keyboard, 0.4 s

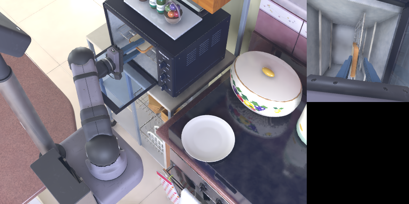R -126 1309 1143, 73 13 67, -10 99 -9, 41. Camera 1426, -5 84 54, 100 5 0

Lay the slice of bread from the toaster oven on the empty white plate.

> a25 r1 s23 x1
